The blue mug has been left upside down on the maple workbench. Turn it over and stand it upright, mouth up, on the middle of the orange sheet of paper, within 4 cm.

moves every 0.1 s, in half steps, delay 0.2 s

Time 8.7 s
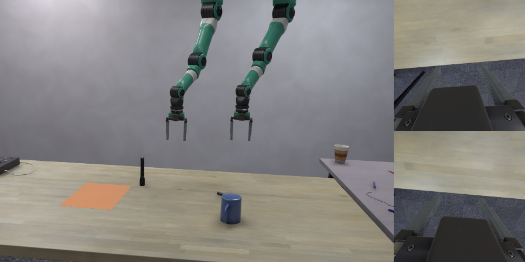C511 R476604706500600500400500509080e501500742 L560599696500600500400500508080e587491725

hold
R497494486498500502500 L504494478496498504500
R491486463492502505500 L510488445491494507500
R485474437485502509500 L522476405485490511500
R480466418481502511500 L534468378479486512500
R479460408479502512500 L545460367475484514500
R481456404477502512500 L559456366473484512500
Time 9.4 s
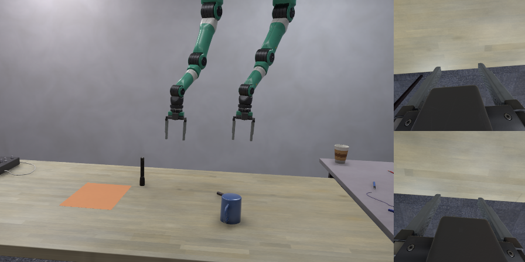C511 R475602700497600495400498509080e501500742 L562597687496600495400496505080e590492725

R486454403477502510500 L569452369471484510500
R489452405477502510500 L578450376471484508500
R493450405477502508500 L587446385471484506500
R495446407475502508500 L595444391472484504500
R499444408475502508500 L602440400472484502500
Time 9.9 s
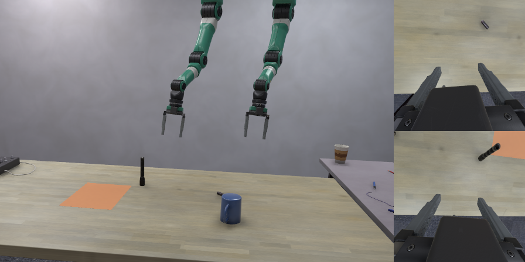C511 R472593681489598480401492512080e502499738 L575588660490597476401488495080e600494722

R503442410475502506500 L608438406472484500500
R507440410475502506500 L613436417472482498500
R509438412476502504500 L616434423472482496500
R511436413476502504500 L622432433472482494500
R515436415476500504500 L627430442473484492500
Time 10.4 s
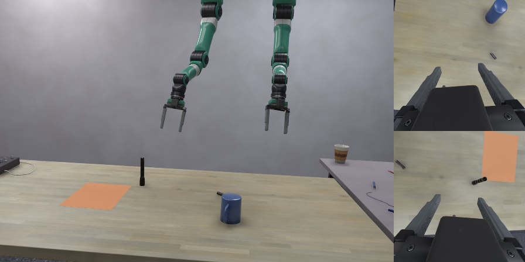C511 R472581663484592465402489515080e504498735 L596575641492590457402485487080e610497723

R519434417474500502500 L630428450473484492500
R520432421474500502500 L632428458475484490500
R524430422474500500500 L633426468475482490500
R526428424476500500500 L634424476477482488500
R530426426476500500500 L635422487477482486500
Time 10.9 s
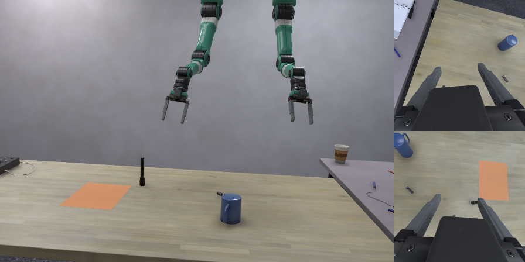C511 R475568646482584449402490517080e505497732 L622561630502581441403487478080e618499726

R530426428474500500500 L635422493477482484500
R534426430474500498500 L634420503477482482500
R535424433474500498500 L634420511479482482500
R537422437474498496500 L633418521479480482500
R539420439474498496500 L630418526481480482500
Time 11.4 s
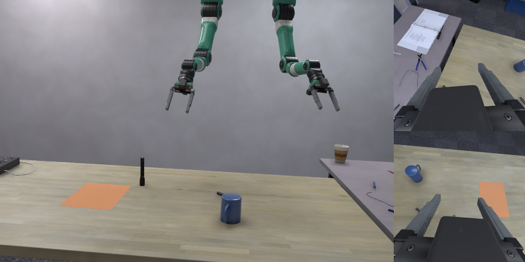C511 R481553631482575436402493519080e508495729 L649545628517570430405492468080e624501730

R538424445476498496500 L622424534483482481500
R536432453480498496500 L608430535485484483500
R529450464484498497500 L578448528489488485500
R516470481 L545470518
hold
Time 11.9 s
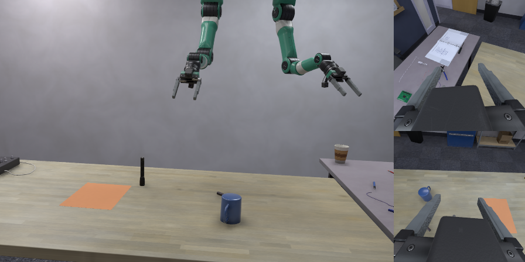C511 R489538620485564424402499519080e510494727 L674529634534558426409499458080e629502735

R502496498
L500500500500498500500
L500500500
hold
hold
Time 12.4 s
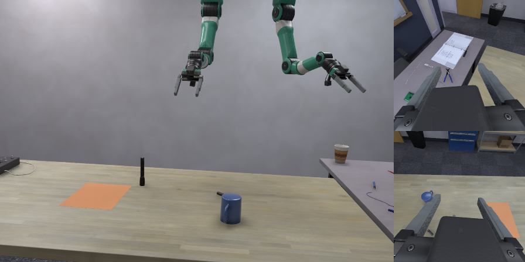C511 R491536618486561422402500518080e511494726 L678527636537556426410500456080e629502736

hold
B503495496
B508487491
B515476484
B521467478
B525459472
B529451467
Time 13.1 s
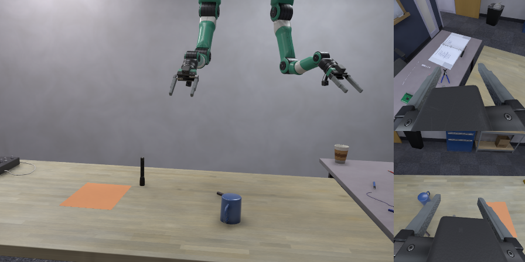C511 R483536618484561423402500520080e505494725 L670527631536556425410500457080e624502732

B532445463
B535441460
B537438458
B538436456
B537436456
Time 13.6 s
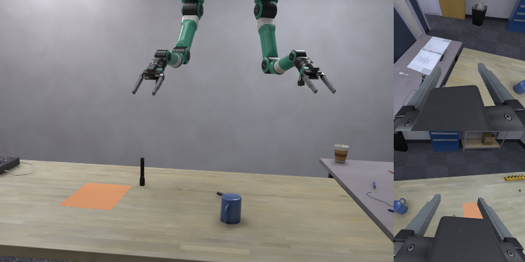C511 R441536616475561425405500531080e475494721 L629527608527556421405500468080e594502714

B536438458
B534442460
B532446463
B529453467
B525460473
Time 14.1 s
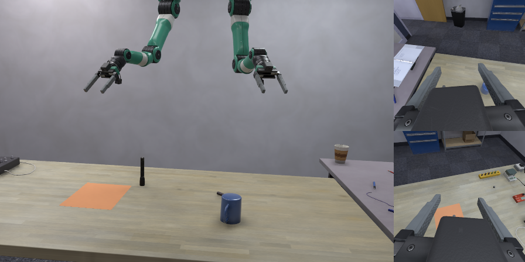C511 R388536622465561429411500545080e437494720 L572527587515556418402500482080e554502696

B519468478
B514477484
B508487491
hold
hold
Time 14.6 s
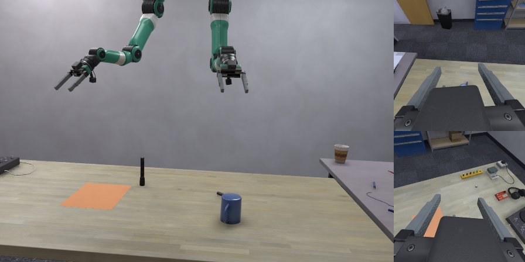C511 R355536630458561433415500553080e414494723 L536527578508556417400500491080e528502689

hold
hold
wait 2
R500504500 L500504500
R500510500e500510500 L500510500e500510500
R500518500e500518500 L500518500e500518500
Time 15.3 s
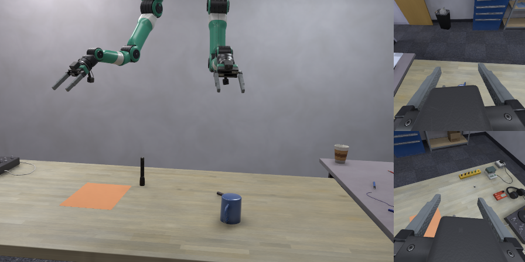C511 R354536630458561433415500553080e412494723 L534527577507556417400500492080e526502688

R500526500e500530500 L500526500e500530500
R500536500e500538500 L500534500e500538500
R500544500e500546500 L500544500e500546500
R500554500e500552500 L500554500e500552500
R500562500e500554500 L500562500e500556502
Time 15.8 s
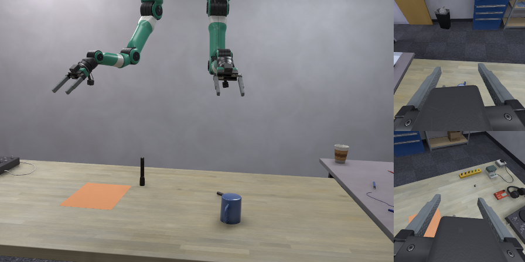C511 R354540630458562433415500553080e412497723 L534531577507556417400500492080e526506688

R500568500e500556500 L500568500e500556502
R500566500e500556500 L500566500e500556502
R500560500e500556500 L500560500e500556500
R500558500e500556500 L500558500e500556500
R500556500e500556500 L500556500e500556500
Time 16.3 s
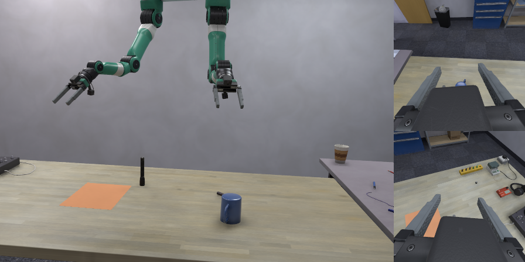C511 R354552630458561433415500553080e412508723 L534543577507556417400500492080e526517688

R500554500e500556500 L500554500e500556500
R500554500e500556500 L500554500e500556500
R500556500e500556500 L500556500e500556500
R500556500e500556500 L500556500e500556500
R500558500e500556500 L500558500e500556500
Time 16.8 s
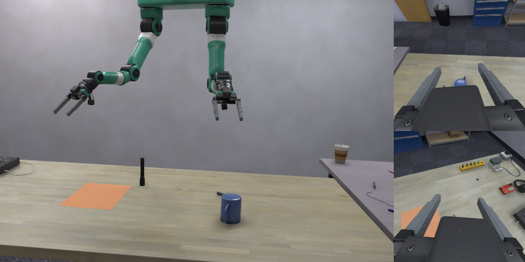C511 R354563630458561433415500553080e412520723 L534555577507556417400500492080e526528688

R500554500e500556500 L500556500e500556500
R500554500e500556500 L500554500e500556500
R500556500e500556500 L500556500e500556500
R500556500e500556500 L500556500e500556500
R500556500e500556500 L500556500e500556500
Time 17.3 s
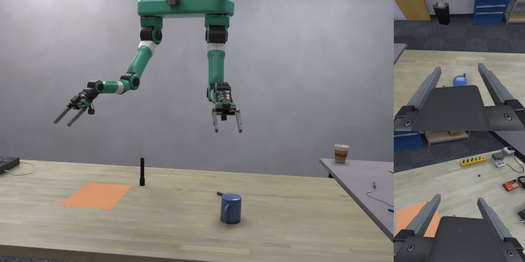C511 R354575630458561433415500553080e412531723 L534566577507556417400500492080e526540689

R500552500e500556500 L500554500e500556500
R500556500e500556500 L500556500e500556500
R500556500e500556500 L500554500e500556500
R500558500e500556500 L500558500e500556500
R500554500e500556500 L500554500e500556500
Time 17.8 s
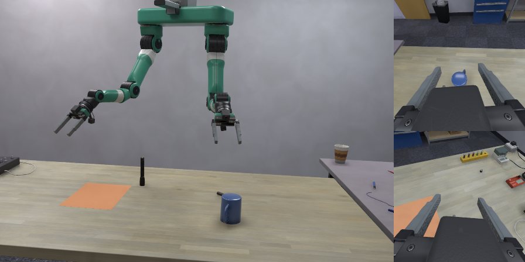C511 R354586630458561433415500553080e412542723 L534577577507556417400500492080e526551689

R500556500e500556500 L500556500e500556500
R500554500e500556500 L500554500e500556500
R500556500e500556500 L500554500e500556500
R500554500e500556500 L500554500e500556500
R500554500e500556500 L500554500e500556500
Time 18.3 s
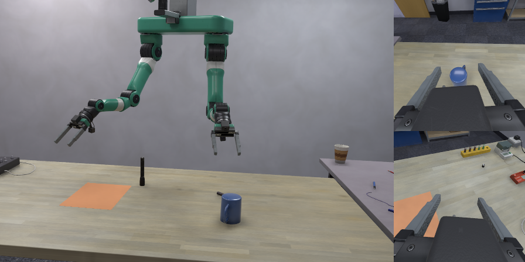C511 R354597630458561433415500553080e412554723 L534589577507556417400500492080e526562689

R500556500e500556500 L500558500e500556500
R500558500e500556500 L500558500e500556500
R500558500e500556500 L500558500e500556500
R500556500e500556500 L500556500e500556500
R500554500e500556500 L500556500e500556500
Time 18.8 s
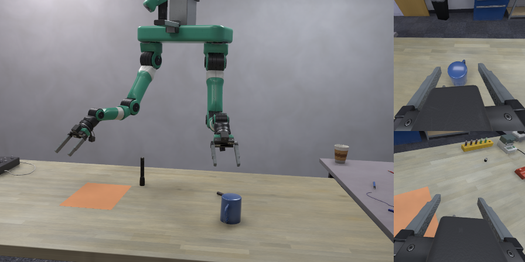C511 R354609630458562433415500553080e412565723 L534600577507556417400500492080e526574688

R500554500e500556500 L500554500e500556500
R500554500e500556500 L500552500e500556500
R500550500e500556500 L500548500e500556498
R500542500e500556500 L500542500e500554498
R500534500e500546500 L500534500e500544498
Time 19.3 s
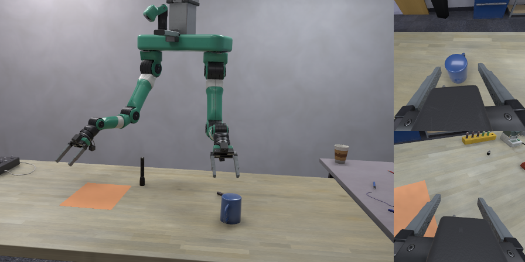C511 R354620630458561433415500553080e412576723 L534611577507556417400500492080e526585688

R500524500e500532500 L500524500e500530498
R500514500 L500514500
hold
hold
hold
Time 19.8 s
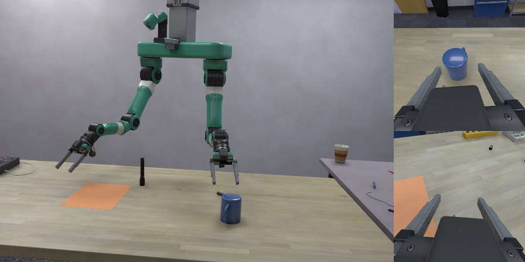C511 R354626630458562433415500553080e412585723 L534618577507556417400500492080e526593688

R500502500 L500502500
hold
hold
L512516481502500500500
L523532462
L526546444504500500500
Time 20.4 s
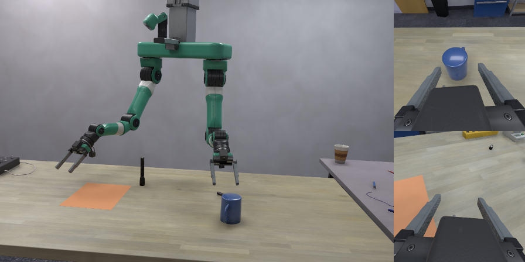C511 R354627630458561433415500553080e412585723 L534618577507556417400500492080e526593688

L523550438504500500500
L513550439506500500500
L509548441
L506542446504500500500
L504538454504500500500
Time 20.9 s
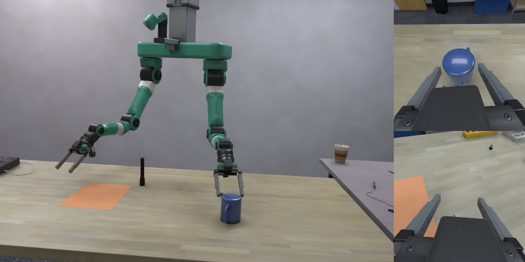C511 R354627630458561433415500553080e412585723 L538626567507558419400500492080e528589678

L503530464504500500500
L502522472
L501514482
L501510488
hold
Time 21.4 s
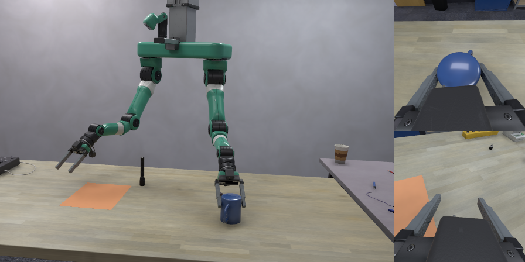C511 R354627630458561433415500553080e412585723 L539634558507560420400500492080e529580666

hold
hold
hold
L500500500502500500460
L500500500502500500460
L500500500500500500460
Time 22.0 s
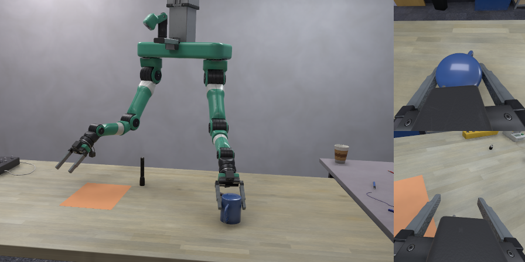C511 R354627630458561433415500553080e412585723 L539635557507560420400500492080e529578664

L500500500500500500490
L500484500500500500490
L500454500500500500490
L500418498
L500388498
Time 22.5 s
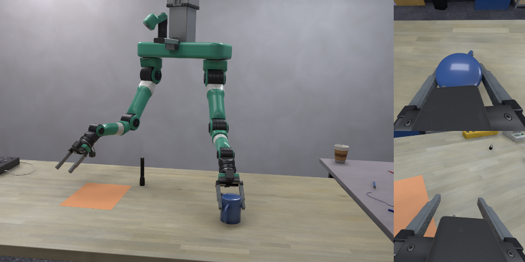C511 R354627630458561433415500553080e412585723 L539635557507561421400500492076e529578664

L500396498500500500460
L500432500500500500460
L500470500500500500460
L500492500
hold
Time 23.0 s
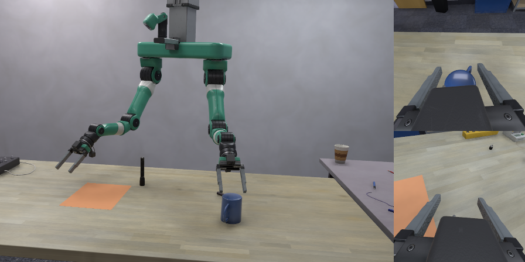C511 R354627630458561433415500553080e412585723 L539617557507560421400500492077e529580666

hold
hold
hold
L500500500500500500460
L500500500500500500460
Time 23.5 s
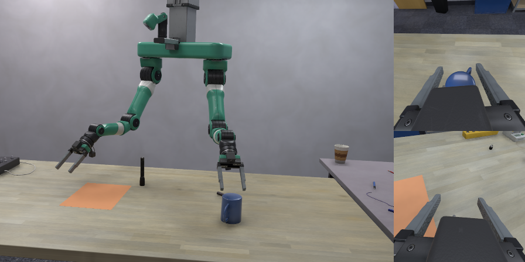C511 R354627630458561433415500553080e412585723 L539616557507560420400500492064e529580666

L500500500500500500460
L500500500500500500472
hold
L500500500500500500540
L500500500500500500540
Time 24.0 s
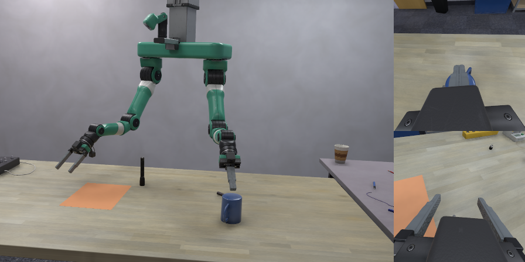C511 R354627630458561433415500553080e412585723 L539616557507560420400500492000e529580666

L500500500500500500540
L500500500500500500540
L500500500500500500540
L500500500500500500540
L500500500500500500532
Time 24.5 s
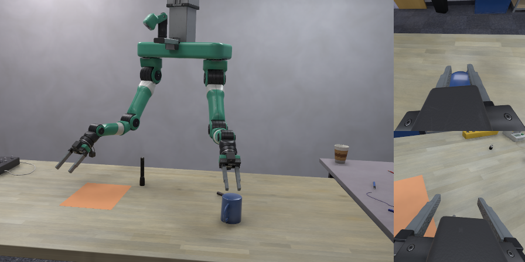C511 R354627630458561433415500553080e412585723 L539616557507560420400500492034e529580666

hold
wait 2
L500504500
L502526502
L504552504
L504570506
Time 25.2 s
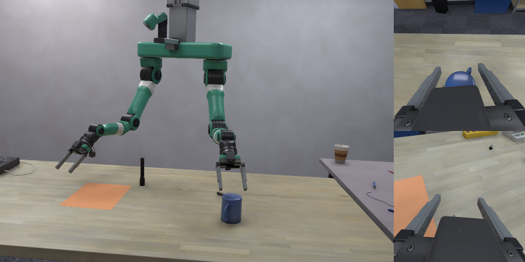C511 R354627630458561433415500553080e412585723 L539616557507560420400500492080e529580666

L504576506
L502568502
L500558502
L500542500
L500532500
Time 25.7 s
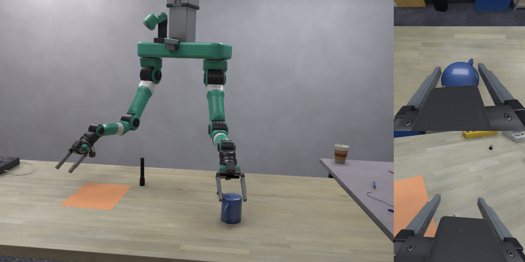C511 R354627630458561433415500553080e412585723 L539628557507560420400500492080e529581666

L500520500502500500500
hold
hold
hold
L500498500500500500460
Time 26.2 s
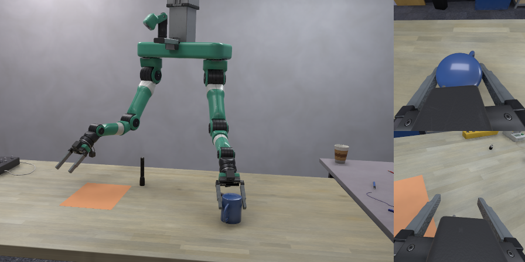C511 R354627630458561433415500553080e412585723 L539635557507561421400500492080e530579664

L500498500500500500460
L500500500500500500460
L500498500500500500490
L500496500500500500490
L500472500500500500490
L500440498
L500404498
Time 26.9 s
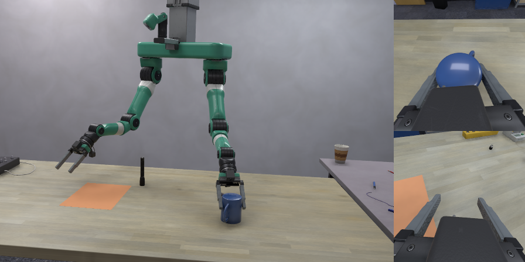C511 R354627630458561433415500553080e412585723 L539635557507561421400500492076e530579664

L500384498
L500406500
L500442500
hold
hold
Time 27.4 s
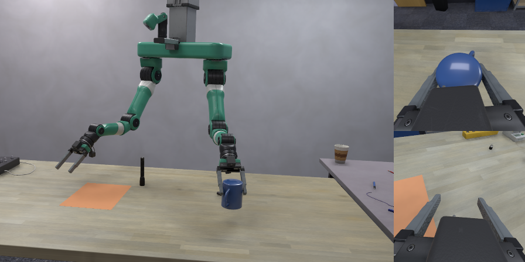C511 R354627630458562433415500553080e412585723 L539618557507561421400500492076e529581667

hold
hold
hold
L502498498
hold
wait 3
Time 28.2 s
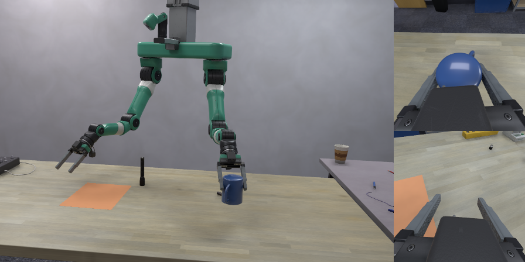C511 R354627630458562433415500553080e412585723 L540616557507561421400500492076e529581667

R510500497496500494500 L470502498499502510500
R519502493493502485500 L436506495498504520500
R531502490488502477500 L394512496499508534500
R537502487484504473500 L368514498501510542500
R543500487482502471500 L356512501504512546500
R545498486482502469500 L351510506506510549500
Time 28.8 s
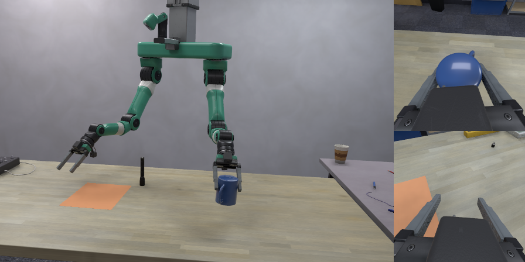C511 R356627630461562432416507554080e413585723 L532617557500561421401492493076e528581667

R545496488483502467500 L353506510508510549500
R545494486483502467500 L352506516508510549500
R547492488485502467500 L356504523510510549500
R547490488485502467500 L357502527512508547500
R547490488485500467500 L361500531514508547500
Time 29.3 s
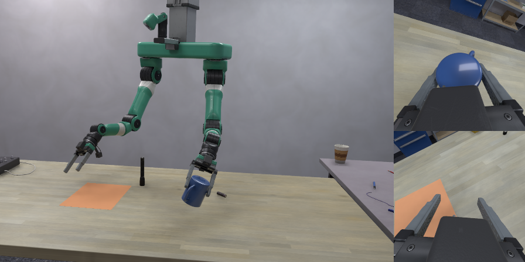C511 R365627627473560425421531553080e414586725 L503619558475559424408460499076e522580666

R547488488485500467500 L363498535516506547500
R547486488483500467500 L366496540518506546500
R547482490485500467500 L370494542520506546500
R547482490485500465500 L374494546523506544500
R547478492485500465500 L378492549525506544500
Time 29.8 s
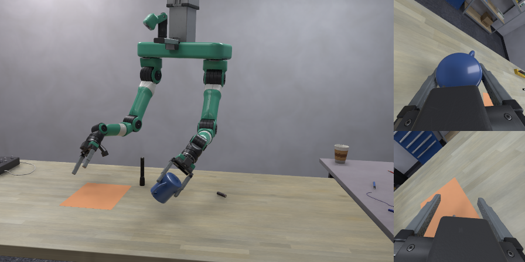C511 R374624625486557419432554550080e415588727 L474620564453554431426432497076e515580666

R547478492485498465500 L381492553527506544500
R547476494485498467500 L385490555527504542500
R545472492485498467500 L389490557529504542500
R545472493487498467500 L393488558529504540500
R544470495487496465500 L397488560531504539500
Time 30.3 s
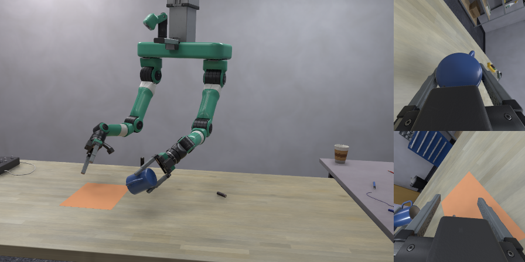C511 R384620623499550413448574543080e416589729 L450619574435548441450415486076e509579667

R544468495487496465500 L401488560531504537500
R544466497485496465500 L405488563533502537500
R542464497487496467500 L409488563535502537500
R542462499487496467500 L413488565535502535500
R540462501487494467500 L417490566536502533500
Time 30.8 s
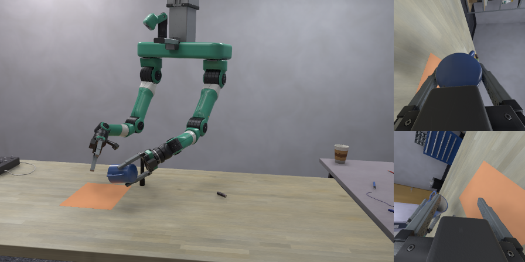C511 R393614622511540409467588535080e417590730 L428617586422540452473409468076e503578669

R536466503488494469500 L429490559532502527500
R530470502490496475500 L444492548528502522500
R520480502493496483500 L465494531519502514500
hold
hold
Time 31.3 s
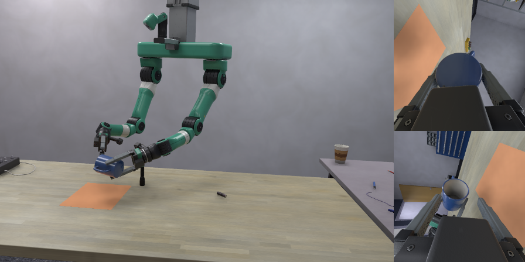C511 R401607622522529407486595526080e419591732 L412615598414532461492415447076e498578671

L498498500500500502500
hold
hold
hold
hold
